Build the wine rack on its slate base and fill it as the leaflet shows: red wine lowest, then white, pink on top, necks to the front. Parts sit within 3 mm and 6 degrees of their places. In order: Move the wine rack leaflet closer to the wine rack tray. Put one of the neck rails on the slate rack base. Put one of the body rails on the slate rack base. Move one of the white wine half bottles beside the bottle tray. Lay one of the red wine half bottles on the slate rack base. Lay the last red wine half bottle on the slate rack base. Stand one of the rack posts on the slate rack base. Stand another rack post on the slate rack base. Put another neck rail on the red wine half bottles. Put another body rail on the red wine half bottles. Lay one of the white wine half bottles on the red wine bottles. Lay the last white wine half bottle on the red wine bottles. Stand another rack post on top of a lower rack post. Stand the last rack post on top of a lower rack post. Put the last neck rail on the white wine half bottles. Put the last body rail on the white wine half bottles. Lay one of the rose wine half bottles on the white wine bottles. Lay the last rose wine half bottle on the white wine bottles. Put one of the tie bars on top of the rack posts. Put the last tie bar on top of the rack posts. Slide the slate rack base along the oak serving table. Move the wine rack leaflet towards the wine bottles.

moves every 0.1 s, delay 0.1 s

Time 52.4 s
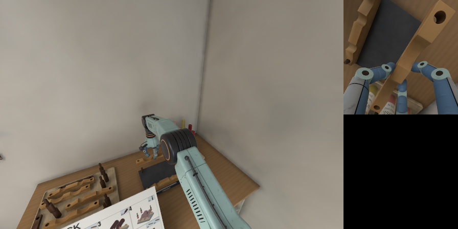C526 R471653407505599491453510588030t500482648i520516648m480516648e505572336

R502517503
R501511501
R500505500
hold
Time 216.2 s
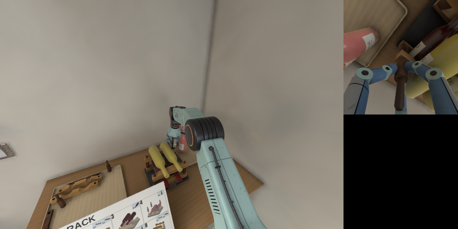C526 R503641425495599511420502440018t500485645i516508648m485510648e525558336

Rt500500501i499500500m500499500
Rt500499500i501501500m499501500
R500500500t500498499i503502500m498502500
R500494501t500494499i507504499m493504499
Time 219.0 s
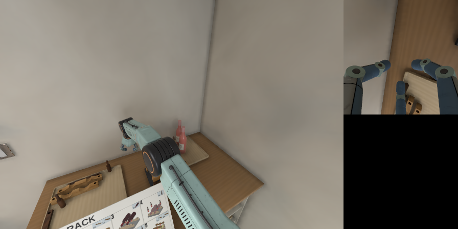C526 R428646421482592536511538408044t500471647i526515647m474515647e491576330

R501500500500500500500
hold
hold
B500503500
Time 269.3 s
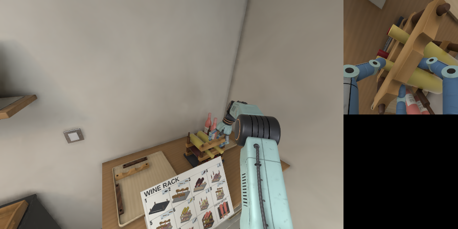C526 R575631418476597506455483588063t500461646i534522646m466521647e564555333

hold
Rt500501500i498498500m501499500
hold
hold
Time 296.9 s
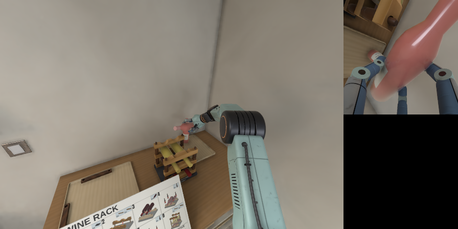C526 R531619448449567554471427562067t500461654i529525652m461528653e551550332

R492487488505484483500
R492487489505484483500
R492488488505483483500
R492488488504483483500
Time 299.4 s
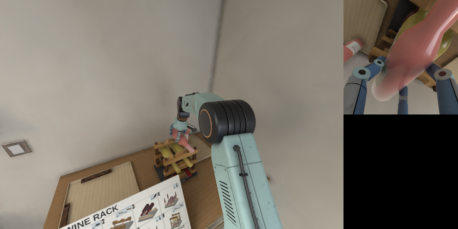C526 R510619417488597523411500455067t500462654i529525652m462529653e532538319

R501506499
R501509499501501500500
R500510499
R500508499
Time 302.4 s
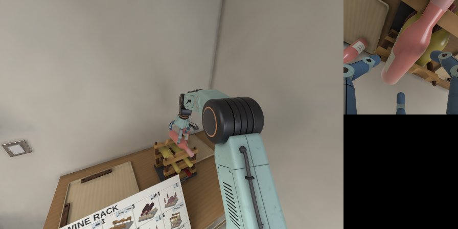C526 R512614416488596525409500458103t500451647i556533647m445532647e533535316

R520481524507521514500
R522491526508525517500
R522499525507526518500
R520506522506527520500
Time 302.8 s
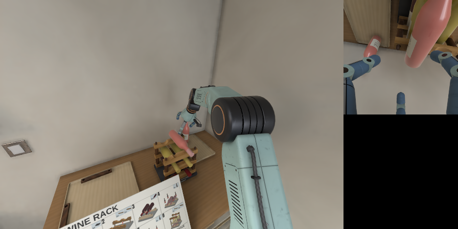C526 R521605427478588542402481490103t500451647i556533647m445532647e538534315

R517510520504526521500
R515512518502526521500
R513514515501525521500
R512514514500525523500
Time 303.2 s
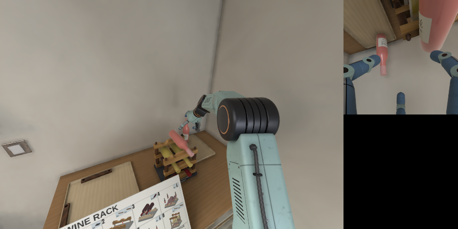C526 R527609436472578555416452525103t500451647i556533647m445532647e542535317

R511514512499524524500
R510515511498523524500
R510514510497523524500
R508514509496521524500
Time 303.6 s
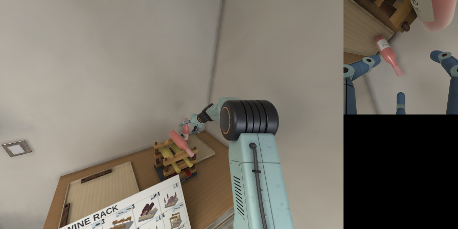C526 R532614441467570564447431549103t500451647i556533647m445532647e546538321

R507514509495521525500
R507514508495521526500
R507515508495520526500
R507514508495519526500
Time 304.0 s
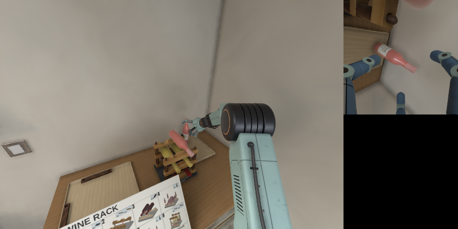C526 R535621445464561571500424565103t500451647i556533647m445532647e548541324

R507515508495518527500
R507516508495518528500
R507518509495517528500
R507520509495516529500
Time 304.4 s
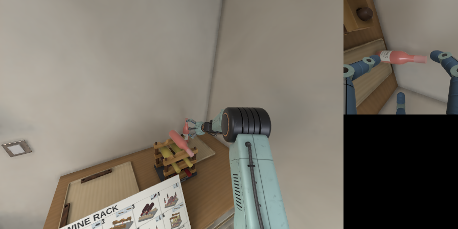C526 R538627449461553576541436565103t500451647i556533647m445532647e551546329

R508522509496515529500
R509525510497514530500
R509528512498512530500
R509533515499510529500
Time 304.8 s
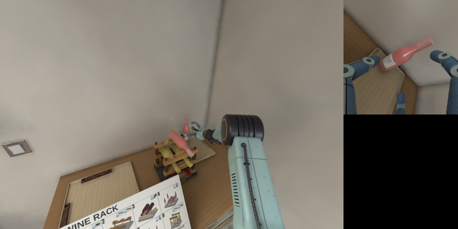C526 R542637454458539582580473554103t500451647i556533647m445532647e554555336

R510540518500508527500
R508540520501505519500
R505536520502502510500
R500526518503501503500
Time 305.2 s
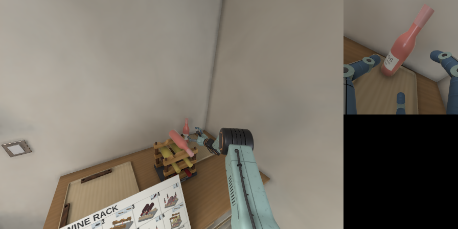C526 R545653462456524586589502545103t500451647i556533647m445532647e558575345

R497517516502500498500
R496509512
R497504508501500499500
R498501504501500499500
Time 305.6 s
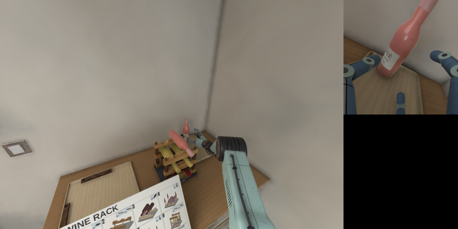C526 R544659468456523587589501545103t500451647i556533647m445532647e559587350

hold
hold
R498501504t500489500i496497500m503498500
R496502509
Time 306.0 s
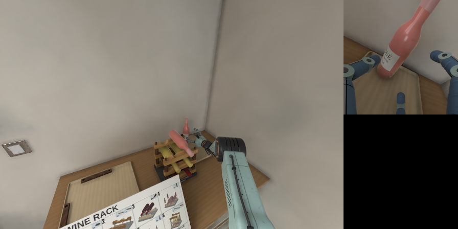C526 R544660469456522587589500545103t500451647i556533647m445532647e558588350

R491504517
R487505523i498499500
R487506524
R489505523
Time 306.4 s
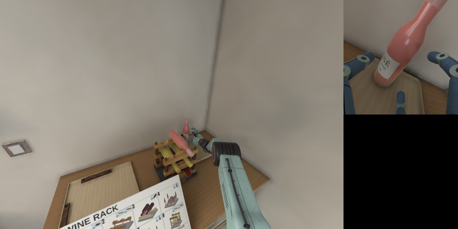C526 R540662477456523587589500546105t500440647i553530647m448530647e556596352

R490505520
R492504515
R495502510
R497501506
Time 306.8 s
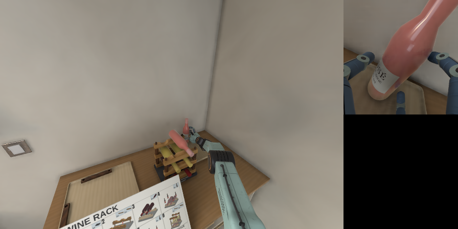C526 R536663484456523587589500546105t500440647i552530647m448530647e554609353

R499501503
R500501501
hold
hold
Rt500511500i491495500m509495500
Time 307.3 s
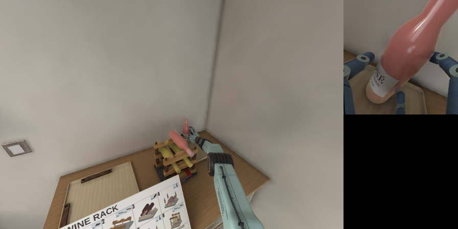C526 R535664485456523587589500545105t500440647i552530647m448530647e554612353

Rt500525500i482490500m518489500
Rt500515504i491495504m509495504
Rt500511505i492495504m508495504
Rt500508505i493494503m507495503
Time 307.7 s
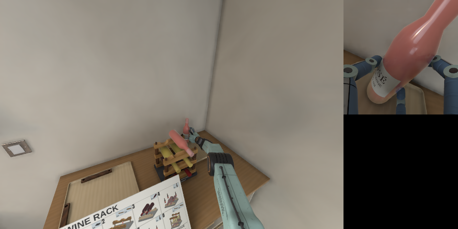C526 R535664485456522587589500545079t500454648i541525648m458525648e554612353

Rt500510504i493494503m507494503
Rt500517502i493493503m507493503
Rt500519500i493492502m508491502
Rt500518499i490489501
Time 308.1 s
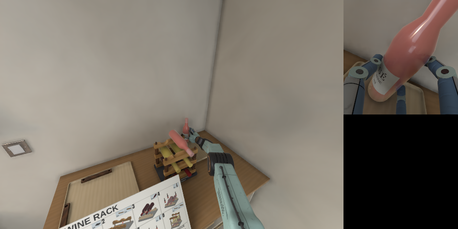C526 R535663485456522587589500545075t500455655i539524653m461524653e554612353

Rt500516498i490488499m508489499
hold
hold
Rt500536492i494495498m505495498
Ri481487497m519487497
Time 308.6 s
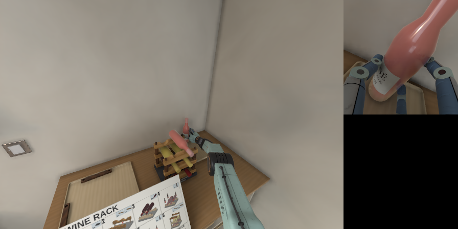C526 R535663485456522587589500545074t500455655i537524654m462525654e554612353

Ri481485497m520485497
Rt500529493i481478497m520479497
Rt500528493i484479497m518478497
Rm515479497
Ri485480497m514480497
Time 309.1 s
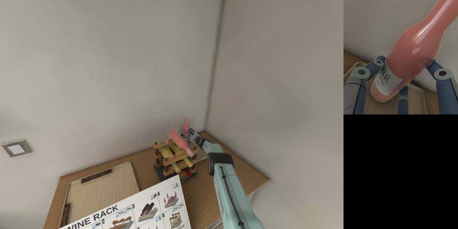C526 R535663485456522587589500545071t500461654i535528654m464529653e554612353

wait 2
R500494501
R500486501
R500472500500499499500
R499461497501499497500
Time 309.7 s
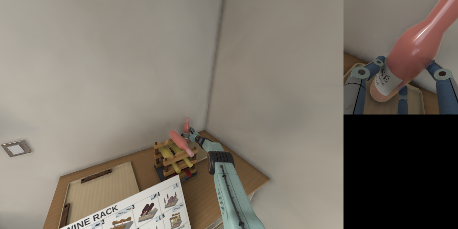C526 R535661485456523587589500545071t500460654i534528654m463528653e553610352

R496452493501498491500
R493449489501496485500
R492452487502494480500
R492461486502493477500
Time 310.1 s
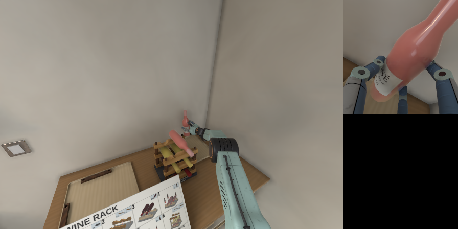C526 R533641482457529585586484549071t500460654i534528654m463528653e552590351

R493470487503492476500
R494475488504491476500
R494479489504490477500
R493479489504489477500
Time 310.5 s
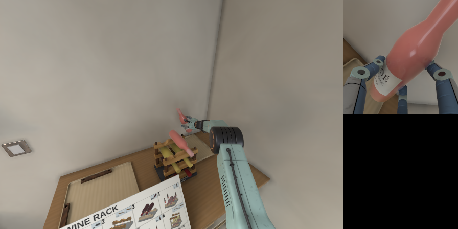C526 R530629477459540582568453557071t500460654i533528654m463527653e549573346

R493482488504489478500
R494482489504489478500
R494483489504488478500
R494484488504488479500
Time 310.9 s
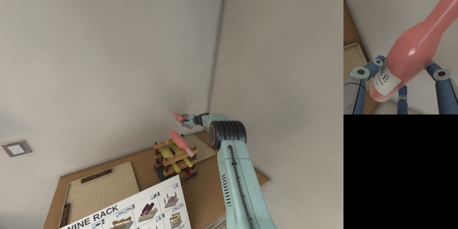C526 R528622472461549578537431562070t500459654i533527654m463527653e547564342

R494484488505487479500
R493483488505487479500
R493485487504486479500
R493485487503486479500
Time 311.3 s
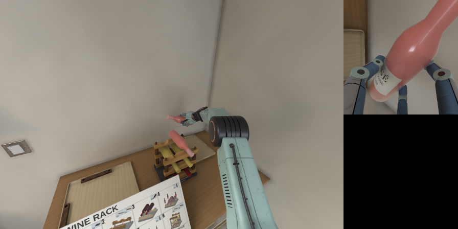C526 R525616467463556574501420560070t500459654i533527654m463527653e545558338

R492485487503485479500
R492484486503485480500
R492484485503485480500
R491485483502484480500
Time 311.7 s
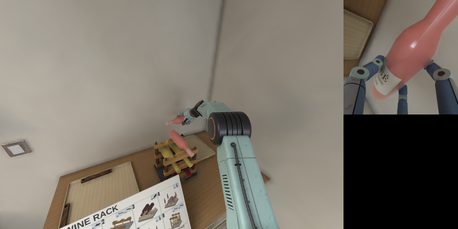C526 R522611462465562570468422554070t500459654i533526654m464527653e543552334

R490486482501484481500
R490485482501483481500
R489486481500483481500
R488486479499483482500
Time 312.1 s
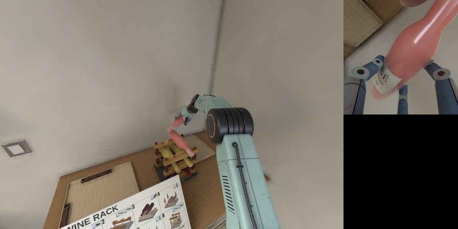C526 R518606455468570563435435539069t500459654i533526654m465527653e540547329

R487486477498482483500
R486486475498481483500
R485488474497481483500
R484490473496481483500
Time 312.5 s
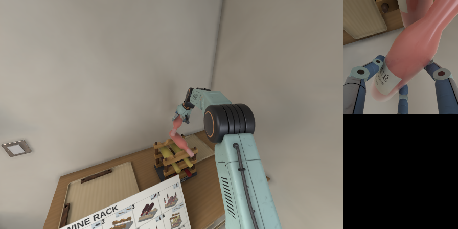C526 R512601445472579554412457519069t500459654i533526654m466527653e537543325

R483493472496481484500
R482495470495481485500
R482498468493480486500
R480502467493479486500
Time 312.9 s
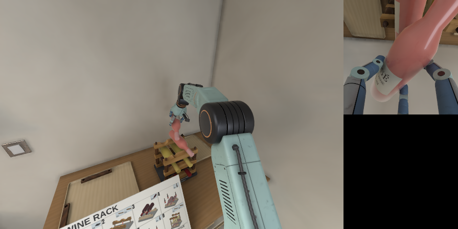C526 R504599431480589540402483490069t500459654i533526654m466528653e532539321

R477510464493479487500
R476517462493481489500
R478523463494485491500
R483528469496490495500
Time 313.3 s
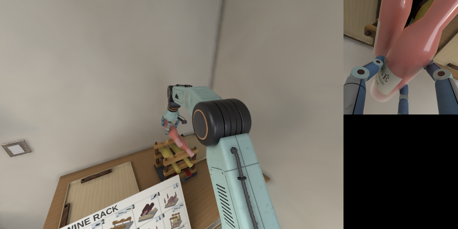C526 R496604417486595528406497465069t500459654i533526654m466528653e527536316

R489528478498494498500
R494525487499497499500
R498517495
R500510499
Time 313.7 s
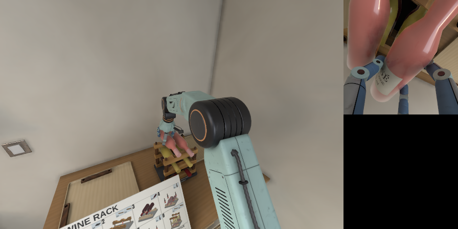C526 R491617407489597523411500455068t500459654i533526654m466528653e525535313

hold
R501499499
hold
hold
R500502499499500499500
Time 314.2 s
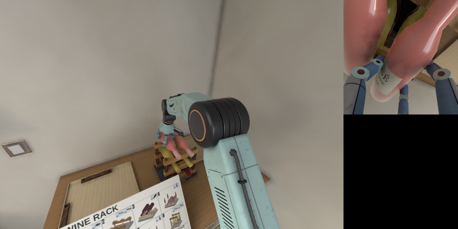C526 R491619407488597523411500455068t500459654i533526654m466528653e525535314

R500506499
R500509499498500499500
R501509499
R501508500
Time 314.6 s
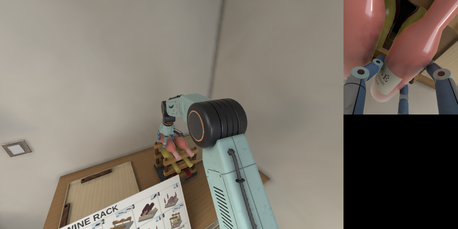C526 R491622407489597522410500455068t500459654i533526654m466528653e524536315

R501506500
R500503500
R500501499
hold
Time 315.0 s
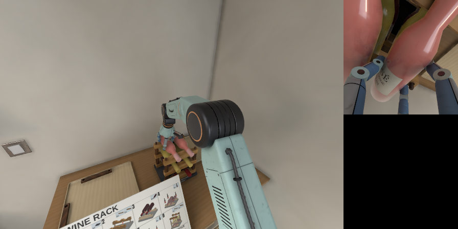C526 R491625407490597521411500455068t500460654i533526654m466528653e524537316

hold
Rt500508498i509505500m491505500
Rt500485496i521510498m479509498
Rt500490495i522507498m479505498
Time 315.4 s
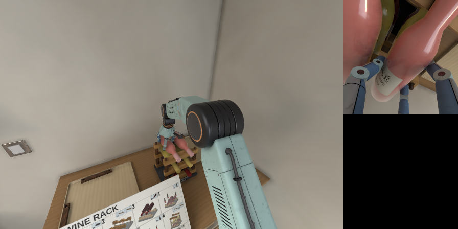C526 R491626407490597521411500455069t500460654i533527654m466529653e524537316

Rt500491495i521505497m479500497
R500501500t500489495i510502496m491500496
Rt500496498i507502496
Rt500500499
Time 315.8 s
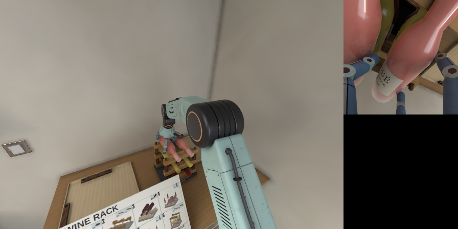C526 R491626407490597521410500455108t500447648i557534651m443533650e524537316

Rt500504500i500499498m503499499
Rt500507500i497497499m504497499
Rt500503500i496497499
Rm502498499
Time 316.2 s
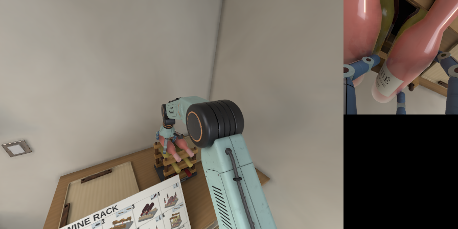C526 R491626407490597521410500455104t500450647i557534648m445533648e524537316

Ri499499499
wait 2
R501494499t500499500
R501487497
R502478495
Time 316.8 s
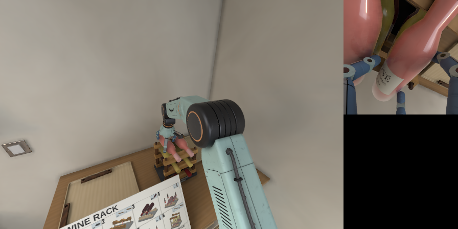C526 R491624407490597521410500455099t500451647i555532647m447531647e524537316

R501473493
R494475488499498499500t500500499m499500499
R483482483499497499500
R469495476498497498500
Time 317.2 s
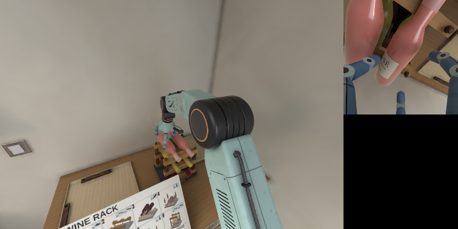C526 R489614403490597520411500454100t500451647i555532647m447531647e525533311

R458505469497497498500
R453514468496497498500
R453519468495498498500
R453523469495500498500
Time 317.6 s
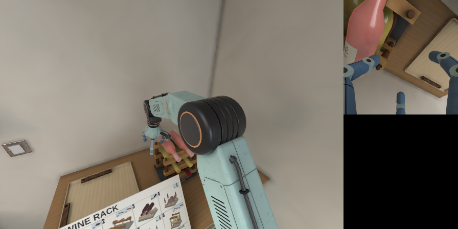C526 R472617390492599515413501450100t500451646i555532647m446531646e519532307

R454524469495500498500
R455526470495500498500
R457528471495501498500
R458531471495502498500
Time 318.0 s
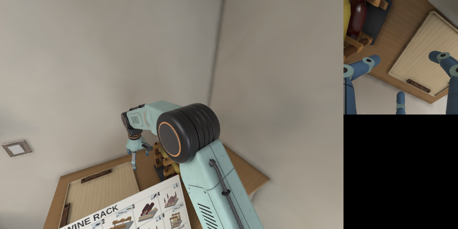C526 R454627378496599509413501450100t500451646i555532647m446531646e508537307

R459532473495503499500
R461535473495503499500
R464536475496502499500
R469535479
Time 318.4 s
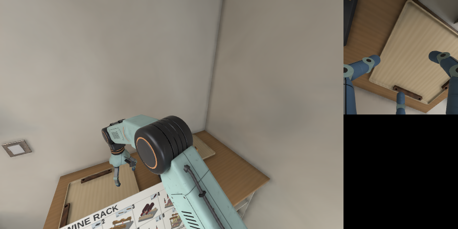C526 R435643364500600501411500454100t500451646i555532647m446531646e496545308

R476531484499499500500
R484526489499498500500
R491523492
R495517496500499501500
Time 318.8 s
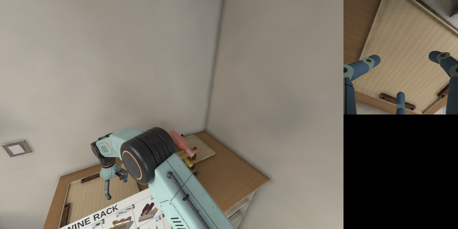C526 R426654358501600500412500453100t500451646i555532647m446531646e487554309

R498510499
R500504500
hold
R500500500
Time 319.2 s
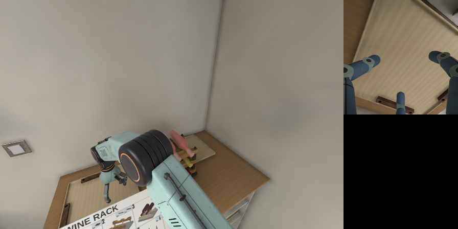C526 R424659357500600500412500452100t500451646i555532647m446531646e485556309

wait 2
B500504500
B500510500
B500518500
B501524500
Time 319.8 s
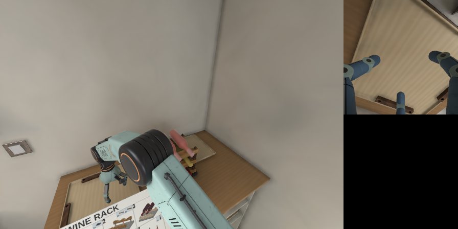C526 R424659357500600499412499452100t500451646i555532647m446531646e484556309

B501529501
B501531501
B500533501
B500533500
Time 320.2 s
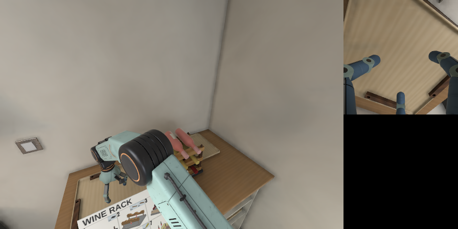C526 R424659357500600500412500452100t500451646i555532647m446531646e485556309

B500531500
B501527500
B501523501
R501500501 B500516501
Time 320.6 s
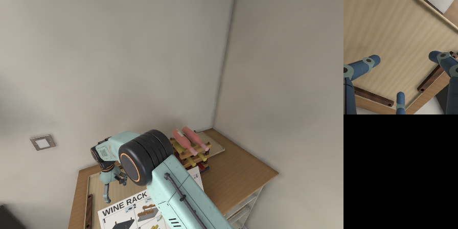C526 R425659357500600500412500452100t500451646i555532647m446531646e484556309

B500509500
hold
hold
hold
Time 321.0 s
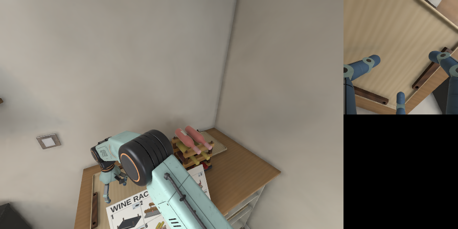C526 R425659357500600500412500452100t500451646i555532647m446531646e485556310

hold
hold
R495499497500499500500
R488498494
